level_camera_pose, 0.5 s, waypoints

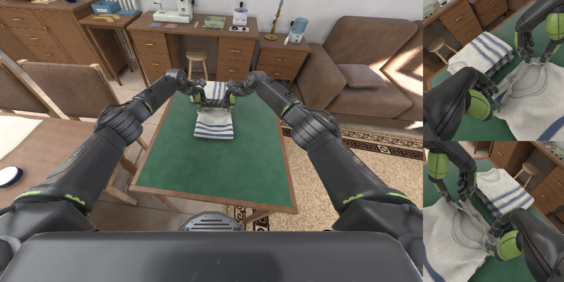R 93 515 571, -18 97 -17, -38 10 92, 20, tips 15 30 124, 21 65 125, 4 65 125, -13 64 122, -28 66 110. L -43 516 578, 19 97 -17, -37 -9 -92, 20, tips 15 -30 124, 21 -65 125, 4 -65 125, -13 -64 122, -28 -66 110. Base. Head 0 55. Camera 1312, 1 82 57, 100 -2 0
R523629393482597483462510592020t500500500i500500500m500500500r500500500l500500500 L489629394519597483463491408020t500500500i500500500m500500500r500500500l500500500 B500500500 E500500

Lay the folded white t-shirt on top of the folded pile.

R525625397481598492462501593026t500496500i500503500m500503500r500504500l501504500 L487625399519598492463500407026t500504500i500497500m500498500r500496500l501496500 E499500
